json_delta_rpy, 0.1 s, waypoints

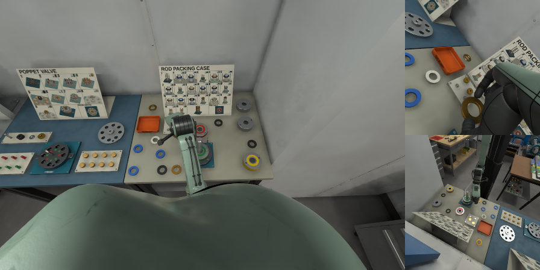R 400 404 154, 8 -2 -100, 49 87 2, 28, tips 22 24 130, 22 88 131, 8 54 78, -13 51 70. Base. Head 34 58. Camera 87 39 880, 44 30 -85, 56 -83 0

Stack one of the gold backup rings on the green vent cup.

{"arm": {"position": {"x": 3.4, "y": -14.2, "z": 26.0}, "rotation": {"roll": -0.3, "pitch": 0.8, "yaw": -0.6}, "grip": 0.11, "thumb": {"thumb_x": 0.1, "thumb_y": 13.0, "thumb_z": -4.1}, "index": {"index_x": 2.0, "index_y": -15.0, "index_z": -6.0}, "ring": {"ring_x": 0.0, "ring_y": 0.5, "ring_z": -1.1}}, "base": {"forward": 0.0, "left": 0.0, "turn_left": -0.1}, "head": {"pan": -0.1, "tilt": 0.0}}
